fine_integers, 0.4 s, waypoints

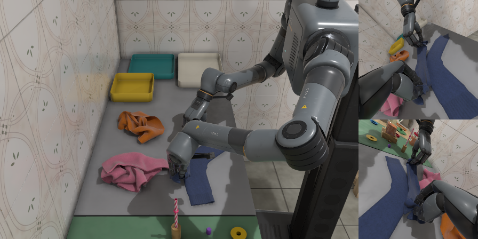R 427 6 895, 1 0 -100, 61 79 0, 2, tips 18 40 122, 24 58 124, 6 58 125, -13 53 121. L 464 230 895, 0 -1 -100, -27 96 -1, 0, tips 17 -41 123, 24 -54 125, 6 -54 125, -13 -47 121. Base. Camera 380 1099 1734, 8 -81 -58, -99 -10 0
42735,615,89518,10152,29680,55,159,1771,3960,12192,2448,5770,12391,560,5768,12459,-1308,5275,12107,46356,22974,89483,4241,-31088,120,0,1684,-4111,12253,2407,-5363,12465,560,-5382,12465,-1259,-4743,12131,0,0,0

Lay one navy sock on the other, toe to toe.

39755,1149,86903,10139,29684,34,0,2034,6356,11081,2350,4337,11813,560,4805,12033,-1318,5289,12102,43545,23454,86832,4278,-31110,114,0,2083,-6599,11023,2311,-3741,11725,560,-4470,12023,-1275,-4814,12128,0,0,0
